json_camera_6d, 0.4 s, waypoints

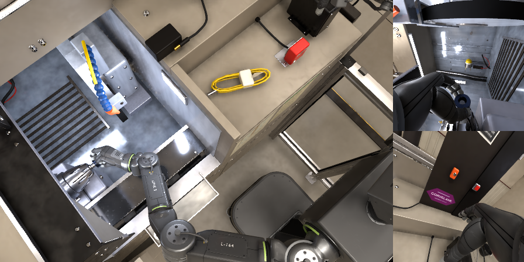R 246 -302 665, -20 13 97, -27 -96 7, 81, tips 13 -10 103, 18 89 104, 3 89 105, -11 90 102, -24 88 86. L -342 103 1093, -77 39 50, 58 75 31, 27, tips 15 -17 104, 20 -57 105, 6 -57 105, -9 -36 47, -18 -35 42. Camera 1317, -1 -24 -97
{"right": {"position": [0.246, -0.302, 0.665], "rotation": [-0.942, 0.252, -0.223, -0.273, -0.959, 0.071], "gripper": 0.081, "thumb": [0.013, -0.010, 0.103], "index": [0.018, 0.089, 0.104], "middle": [0.003, 0.089, 0.105], "ring": [-0.011, 0.090, 0.102], "little": [-0.024, 0.088, 0.086]}, "left": {"position": [-0.342, 0.103, 1.093], "rotation": [0.256, -0.529, 0.809, 0.581, 0.753, 0.309], "gripper": 0.027, "thumb": [0.015, -0.017, 0.104], "index": [0.020, -0.057, 0.105], "middle": [0.006, -0.057, 0.105], "ring": [-0.009, -0.036, 0.047], "little": [-0.018, -0.035, 0.042]}}

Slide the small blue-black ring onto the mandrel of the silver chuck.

{"right": {"position": [0.247, -0.302, 0.666], "rotation": [-0.942, 0.252, -0.223, -0.273, -0.959, 0.072], "gripper": 0.081, "thumb": [0.013, -0.010, 0.103], "index": [0.018, 0.089, 0.104], "middle": [0.003, 0.089, 0.105], "ring": [-0.011, 0.090, 0.102], "little": [-0.024, 0.088, 0.086]}, "left": {"position": [-0.352, 0.111, 1.091], "rotation": [0.257, -0.529, 0.809, 0.581, 0.753, 0.308], "gripper": 0.012, "thumb": [0.017, -0.048, 0.093], "index": [0.018, -0.041, 0.100], "middle": [0.005, -0.043, 0.099], "ring": [-0.009, -0.036, 0.047], "little": [-0.018, -0.035, 0.042]}}
